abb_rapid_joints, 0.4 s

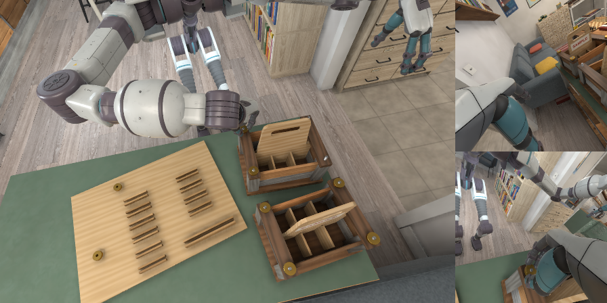R joints 128 34 -87 95 126 -78 -66, 672 2 912, -1 0 -100, -57 82 1, 17, tips 19 39 152, 34 77 153, 9 77 153. L joints 83 72 -13 110 72 -93 24, 680 498 1046, 0 0 -100, -100 -1 0, 119, tips 21 14 152, 30 -130 154, 6 -130 154. Torso joints 279. Camera 1088 -155 1523, -49 11 -86, 34 94 -7
T_ROB_R: MoveAbsJ [128.3,34.1,-87.1,95.5,125.9,-77.6,-65.9], vmax, fine, tool0;
T_ROB_R: g_MoveTo 17.4;
T_ROB_R: Set_thumb [19.4,39.1,152.1];
T_ROB_R: Set_index [34.0,76.6,153.4];
T_ROB_R: Set_middle [8.5,77.1,152.9];
T_ROB_L: MoveAbsJ [83.0,71.8,-13.3,110.4,71.6,-93.4,23.6], vmax, fine, tool0;
T_ROB_L: g_MoveTo 119.0;
T_ROB_L: Set_thumb [21.4,13.5,151.9];
T_ROB_L: Set_index [29.9,-129.6,153.6];
T_ROB_L: Set_middle [5.8,-130.1,154.5];
Set_torso [278.8];

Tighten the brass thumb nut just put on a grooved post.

T_ROB_R: MoveAbsJ [132.8,42.2,-93.0,108.2,113.5,-54.7,-28.9], vmax, fine, tool0;
T_ROB_R: g_MoveTo 2.2;
T_ROB_R: Set_thumb [25.6,69.3,140.2];
T_ROB_R: Set_index [31.5,62.6,148.7];
T_ROB_R: Set_middle [8.1,63.5,147.7];
T_ROB_L: MoveAbsJ [82.5,72.0,-13.2,110.5,71.7,-93.1,23.6], vmax, fine, tool0;
Set_torso [280.8];
